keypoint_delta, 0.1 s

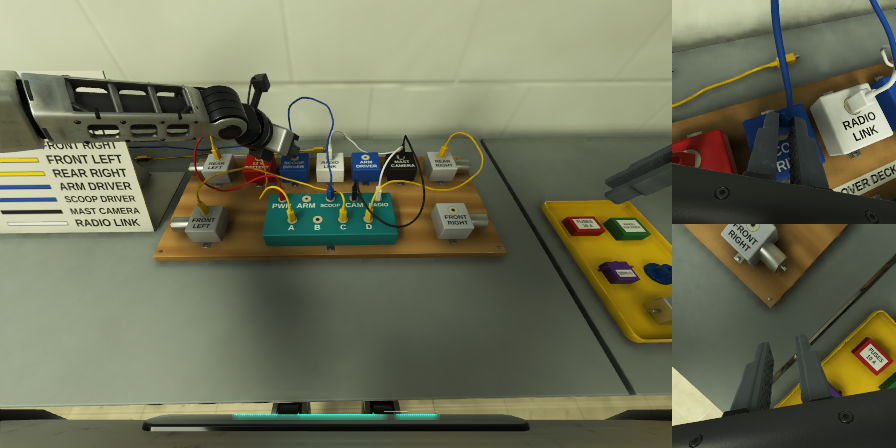R 395 249 249, -26 95 16, 55 0 84, 21. L -104 360 486, 33 74 59, 87 0 -49, 11. Base. Head 0 53. Camera 450, 0 80 60, 100 0 0

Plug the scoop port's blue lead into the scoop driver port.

R500500500 L501500500506502493489502503 B500500500 E500500
